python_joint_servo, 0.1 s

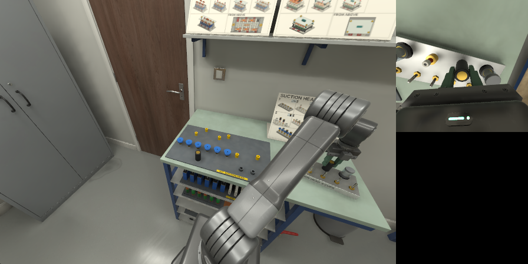R joints 33 58 50 0 72 -41, 585 -417 951, 0 0 -100, 14 -99 0, 33. Torso joints 480. Base. Camera -87 28 1533, 73 28 -63, 36 -93 0
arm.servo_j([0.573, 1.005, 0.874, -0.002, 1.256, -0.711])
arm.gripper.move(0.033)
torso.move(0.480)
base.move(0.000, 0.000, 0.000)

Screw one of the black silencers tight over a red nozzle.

arm.servo_j([0.573, 1.005, 0.876, -0.003, 1.257, -0.221])
arm.gripper.move(0.023)
